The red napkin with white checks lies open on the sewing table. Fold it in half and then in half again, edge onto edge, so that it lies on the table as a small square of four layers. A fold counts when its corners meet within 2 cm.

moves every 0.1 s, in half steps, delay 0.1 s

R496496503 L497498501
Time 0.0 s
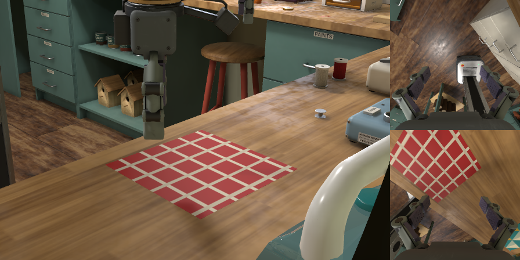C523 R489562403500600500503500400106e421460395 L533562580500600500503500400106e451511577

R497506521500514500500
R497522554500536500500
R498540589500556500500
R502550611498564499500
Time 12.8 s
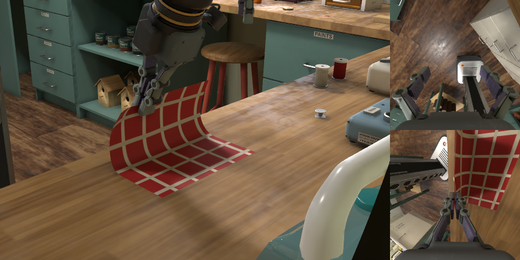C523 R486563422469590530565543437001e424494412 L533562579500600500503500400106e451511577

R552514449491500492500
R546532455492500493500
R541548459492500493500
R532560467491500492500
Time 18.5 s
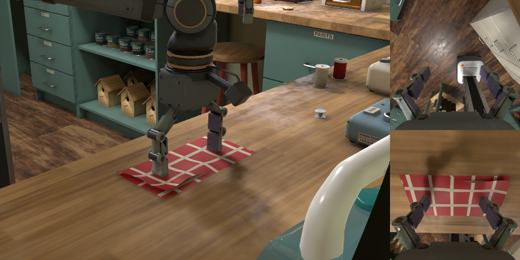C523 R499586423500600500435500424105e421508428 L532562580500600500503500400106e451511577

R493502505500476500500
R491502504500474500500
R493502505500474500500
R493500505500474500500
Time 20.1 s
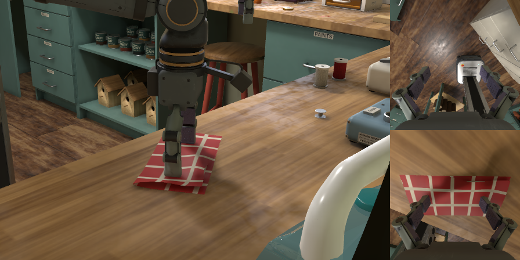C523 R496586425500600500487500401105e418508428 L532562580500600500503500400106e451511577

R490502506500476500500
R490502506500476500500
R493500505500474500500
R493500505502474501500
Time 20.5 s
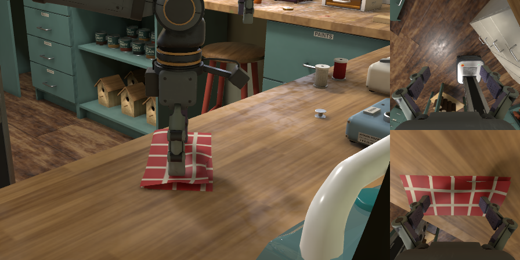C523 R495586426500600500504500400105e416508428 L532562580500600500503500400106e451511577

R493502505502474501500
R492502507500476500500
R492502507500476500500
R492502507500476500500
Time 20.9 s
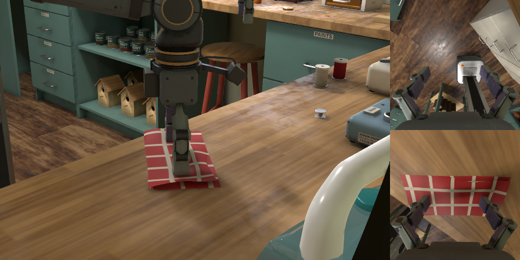C523 R494586427500600500519500402105e416508428 L532562580500600500503500400106e451511577

R493502505502474501500
R493502505502474501500
R492500507500474500500
R492502507500476500500
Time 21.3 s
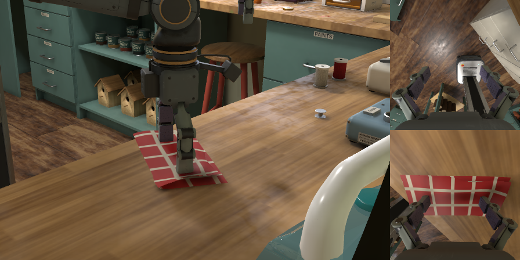C523 R494586428500600500532500405105e415508428 L532562580500600500503500400106e451511577

R492502507500476500500
R493500505502476501500
R491500504502474501500
R491502504502474501500
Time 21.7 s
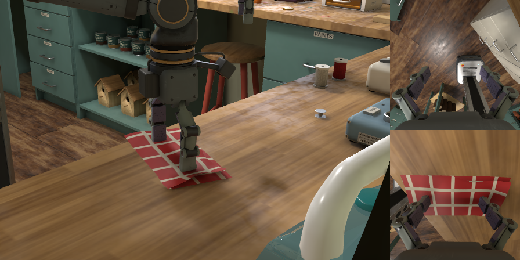C523 R493586429500600500547500412105e414508428 L532562580500600500503500400106e451511577

R492502507500474500500
R492502507500476500500
R492502507500476500500
R492500507502476501500
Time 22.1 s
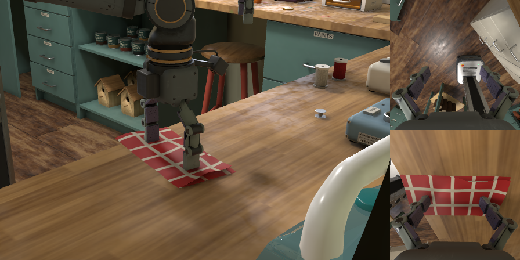C523 R492586429500600500558500419105e413508428 L532562580500600500503500400106e451511577

R492500507502474501500
R493502505502476501500
R493502505500480500500
R494498503500484500500
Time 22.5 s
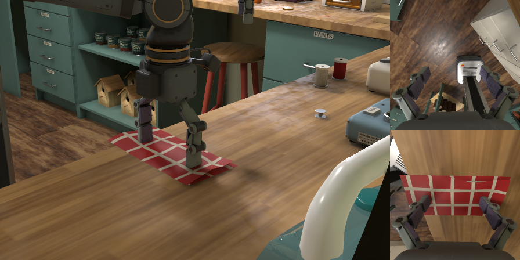C523 R491586430500600500570500428105e412507428 L532562580500600500503500400106e451511577

R494490503
R495478502
R497462501
R492454507497500496495
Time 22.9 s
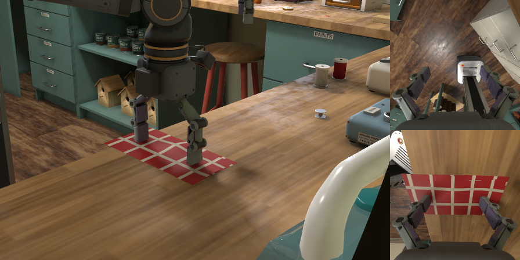C523 R491583430500600500573500432105e411506426 L533562580500600500503500400106e451511577

R477454521487500486500
R458462538477500476490
R444472551467500465500
R440480558462500458497
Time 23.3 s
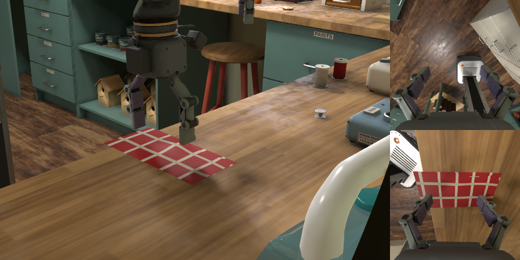C523 R485577435512599488572483433095e400503426 L533562579499600500503500400106e451511577

R444490556459500454500
R449496547460500457500
R460500535464500462500
R470502525471500470500
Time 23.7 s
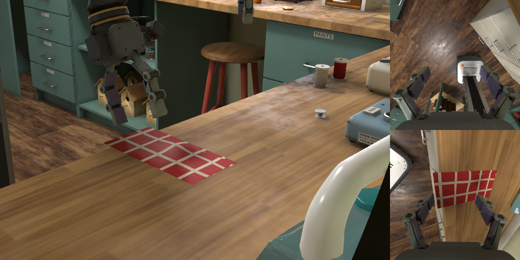C523 R477576443534589469565454440091e377504454 L532562580500600500503500400106e452511577

R482502515
hold
R497500501
hold
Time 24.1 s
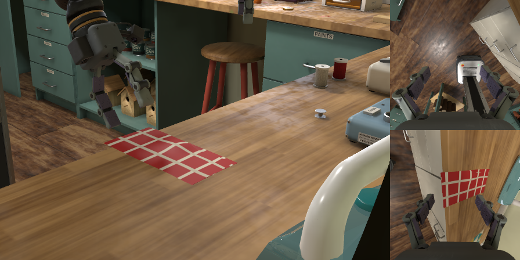C523 R474576446543581460560442445091e373502465 L533562580500600500503500400106e452511577

hold
hold
R501512498494502494500
R506526494490502490500
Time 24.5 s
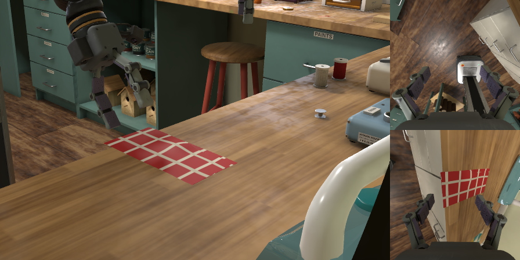C523 R474576446543581460559441445091e373503466 L532562580500600500503500400106e452511577

R511542488490502490500
R516544484
R524532477
R526514473500500500482
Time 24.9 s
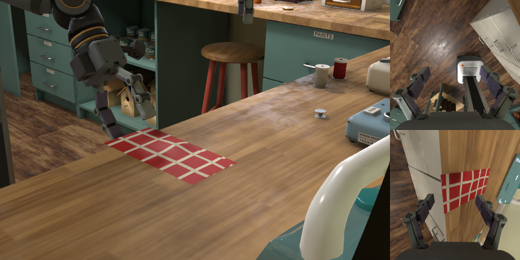C523 R477584443547577456556436447091e377506465 L532562580500600500503500400106e452511577

R512492486
R493478505500500500462
R478472520
R476474523500500500460
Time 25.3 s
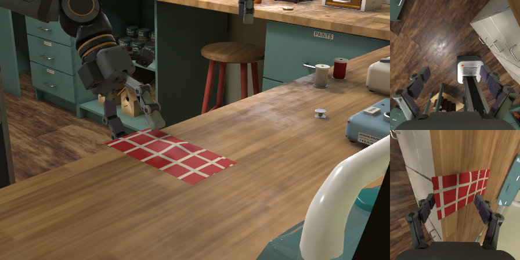C523 R478582442547577456556436447069e377505464 L533562580500600500503500400106e452511577

R479480518500500500466
R483486514500500500462
R487494511
R490498510500500500474
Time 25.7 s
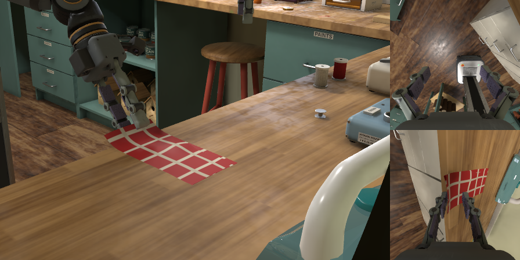C523 R475579445546577456556436447017e374503469 L532562580500600500503500400106e452511577

R488504509
R488508509
hold
R496504503
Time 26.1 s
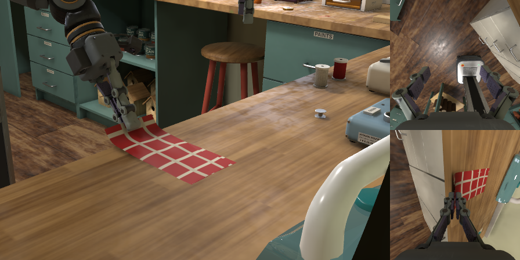C523 R473580447546577456556436447002e373502471 L532562580500600500503500400106e452511577

hold
hold
hold
hold
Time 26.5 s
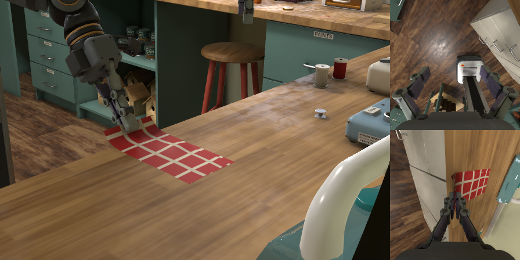C523 R474581447546577456556436447002e373503471 L533562580500600500503500400106e452511577

R498496499505500503500
R500496496510500510500
R503494495518500517500
R507494492521500523500
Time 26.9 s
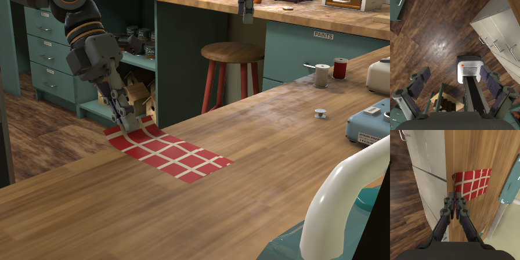C523 R474580446542581460559442444002e374503467 L532562580500600500503500400106e452511577

R507492492526500528500
R507492492527498529500
R508492493527498529500
R507492492527500529500
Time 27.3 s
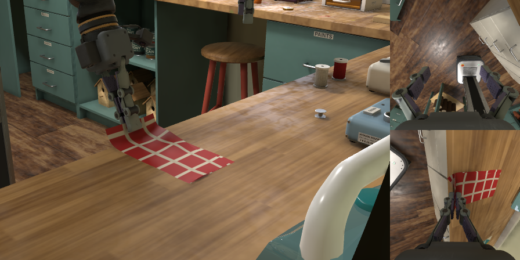C523 R475579445528592474567461437002e381505450 L533562580500600500503500400106e452511577

R507490492527500529500
R507490492529500530500
R507490492529500530500
R507490492527500529500
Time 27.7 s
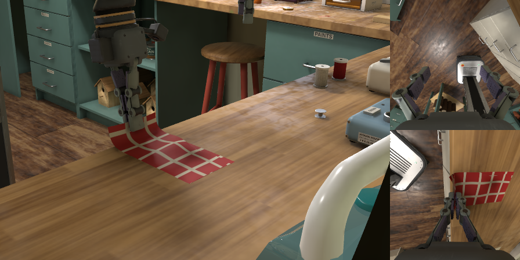C523 R477578444512599490572484433002e392504433 L533562580500600500503500400106e452511577

R507490492527500529500
R507488492527500529500
R508486491527500529500
R510484490527500529500
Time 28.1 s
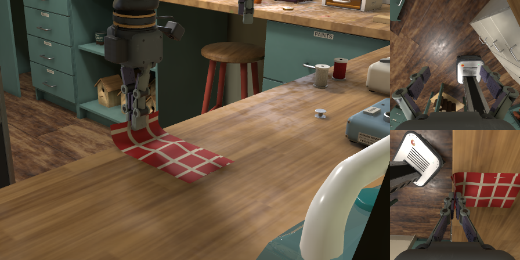C523 R478576442492599508573512432002e403502424 L533562580500600500503500400106e451511577

R512476486527500529500
R516466484526500528500
R523454479525500525500
R530448471521500523500
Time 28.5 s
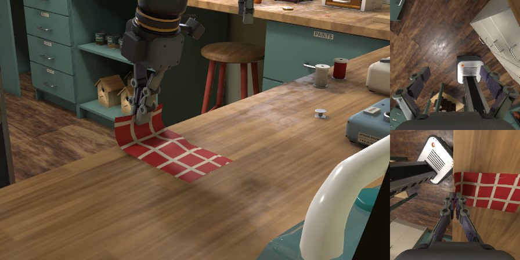C523 R482570439475594523569534436002e414501420 L533562580500600500503500400106e451511577

R538450464517500519500
R545456456513500514500
R550472452504500505500
R553486450498500499500
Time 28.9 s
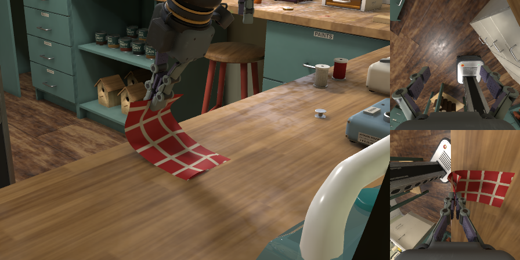C523 R489564432468590530566544439002e426500419 L533562580500600500503500400106e451511577

R553500450494500494500
R552510451492500493500
R549526454492500493500
R542542457491500492500
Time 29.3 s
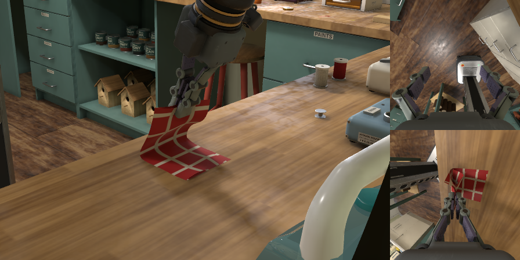C523 R499565422470591528567541438002e436501421 L533562580500600500503500400106e451511577

R536556465489500491500
R529562473488500489500
R519556483490500490500
R510546490491500491500
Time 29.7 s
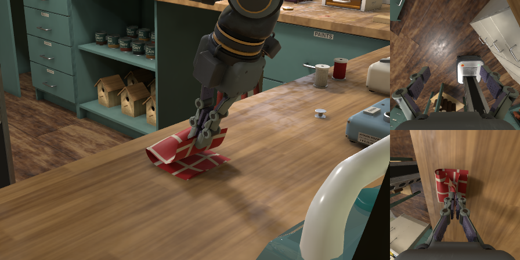C523 R505576417475594524568535436002e443502426 L533562580500600500503500400106e451511577

R503528495492500493500
hold
hold
hold
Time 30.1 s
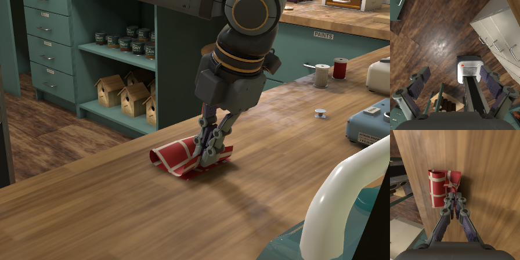C523 R506579416477595521569531435002e443503427 L532562580500600500503500400106e451511577

hold
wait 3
R496490503503500504500
R496484503506500506500
R496478503512500511500
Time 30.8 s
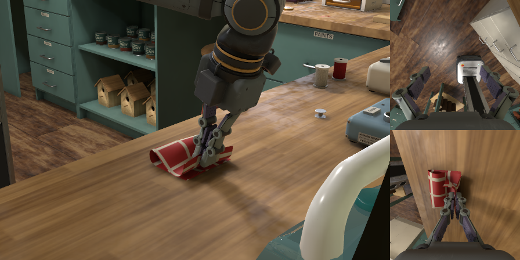C523 R505578416476594523569533435002e444503427 L532562580500600500503500400106e451511577

R495478504515500515500
R493484508517500519500
R489492512517500519500
R486502513513500514500
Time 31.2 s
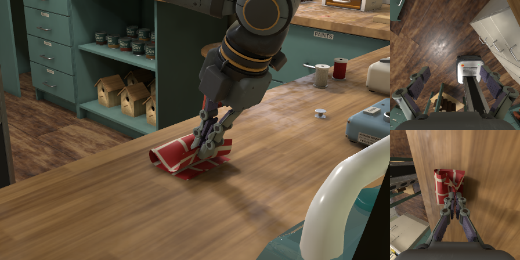C523 R505576417468590531565544439002e452500428 L533562580500600500503500400106e451511577

R486510513
R488516509
R492516507
hold
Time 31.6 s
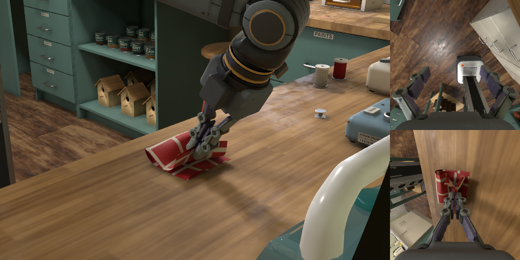C523 R503579418464587534563550441002e454500430 L532562580500600500503500400106e451511577

R498502503500500500500
hold
hold
hold
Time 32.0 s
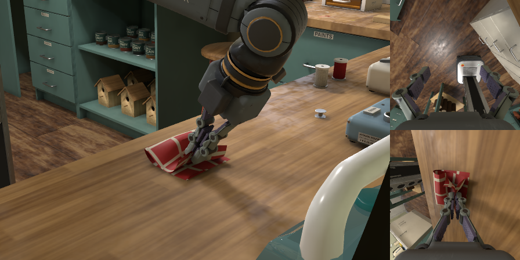C523 R503579419464587534563550441002e454500430 L533562580500600500503500400106e451511577

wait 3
R497494501500500500510
R497490501500500500520
hold
hold
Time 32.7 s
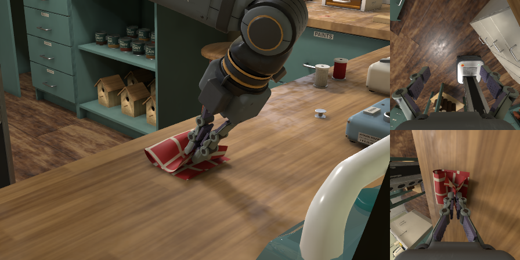C523 R503579418464587534563550441011e454500430 L533562580500600500503500400106e451511577

hold
R499494502
R505486496496500495500
R511476488490502490512
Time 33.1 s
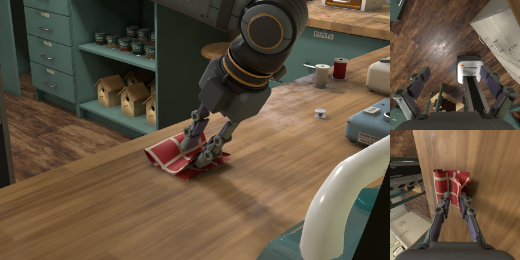C523 R503578418464587534563549440022e454500430 L533562580500600500503500400106e451511577

R514460483479510479500
R512448486470520472517
R501452498469540473500
R491462509474556481507
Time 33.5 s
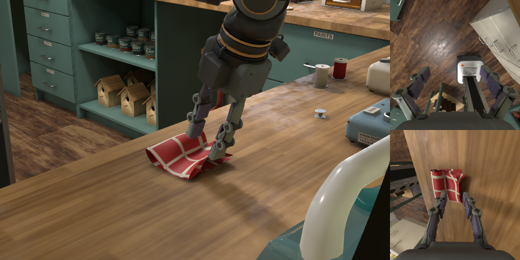C523 R506570416483596521559527424040e439501422 L532562579499600500503500400106e451511577

R485476515482568487500
R486484517484572491500
R486490517488574493500
R483494518487574495505
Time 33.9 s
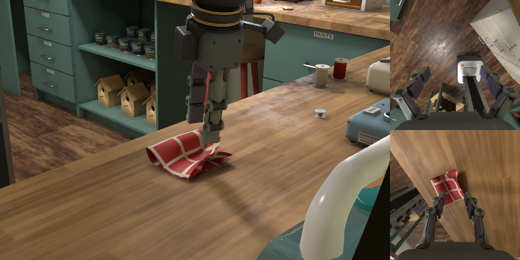C523 R504568418495599516527516405044e426497415 L533562580499600500503500400106e451511577

R479496521486572497500
R476498523486572501500
R474498527487572502500
R472500530487574502503
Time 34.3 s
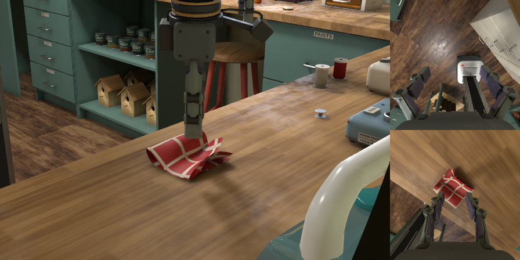C523 R499567422501600506477506403050e419495413 L532562580500600500503500400106e451511577

R469502531489574503500
R468504533491572504500
R470504529495564504500
R475504525496552503500
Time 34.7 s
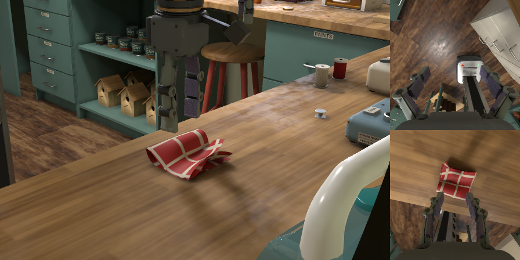C523 R495568427501600501443501418052e415497415 L533562580500600500503500400106e451511577

R482502515498532503500
hold
R496498503
hold
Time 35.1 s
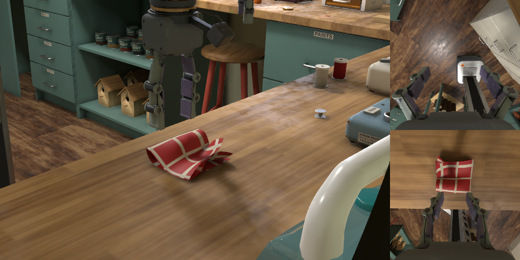C523 R493569428499600500432500427052e414498416 L533562580500600500503500400106e451511577

hold
hold
hold
hold
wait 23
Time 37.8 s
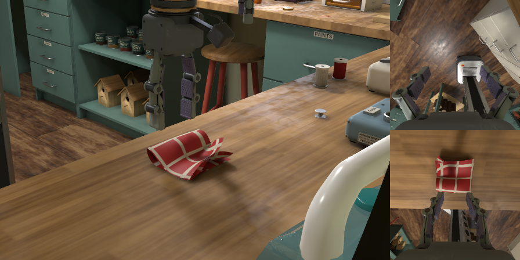C523 R493569428499600500432500427052e414498416 L533562580500600500503500400106e451511577

hold
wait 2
R501510503501514498500
R504522505501524498500
R505534503501524498500
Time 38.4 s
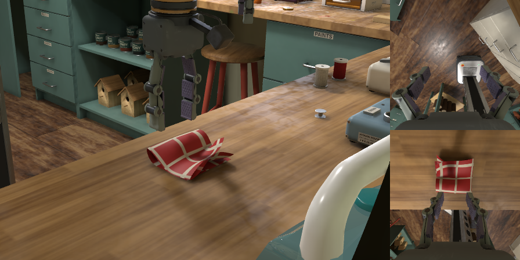C523 R494571429500600501427500432052e414500418 L532562580500600500503500400106e451511577

R503536502498514499500
R500532500
R499524502
R494518503500496500500
